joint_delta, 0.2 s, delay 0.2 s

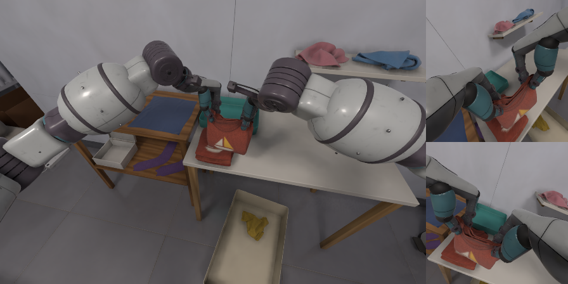R joints 94 41 -66 123 40 -90 83, 697 -49 997, 8 20 -98, 99 -15 5, 2, tips 21 42 154, 30 64 155, 6 66 155. L joints 86 42 -52 111 63 -71 32, 730 60 994, -6 -21 -98, -87 48 -5, 1, tips 21 -41 154, 31 -62 155, 6 -62 155. Torso joints 429. Base. Head 6 46. Camera 220 10 1383, 69 7 -72, 11 -99 0

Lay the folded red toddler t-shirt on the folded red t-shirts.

R500502501502501501500498t502519494i499486495m501494497 L501499499501499498501499t501481494i499511496m500506497 B506514497
